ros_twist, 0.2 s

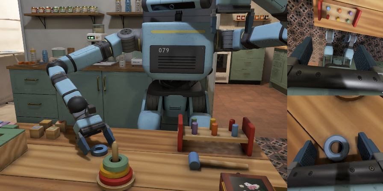R 680 -259 31, 45 60 -67, 80 -60 0, 94. L 599 166 421, 0 0 -100, 0 -100 0, 94. Camera 1405 2 410, -96 -14 -26, -14 99 0

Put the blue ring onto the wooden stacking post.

right_twist: {linear: {x: 0.006, y: 0.010, z: -0.016}, angular: {x: -0.02, y: 0.00, z: 0.00}}
right_gripper: {position: 0.094}
left_twist: {linear: {x: 0.000, y: 0.000, z: 0.000}, angular: {x: 0.00, y: 0.00, z: 0.00}}
left_gripper: {position: 0.094}
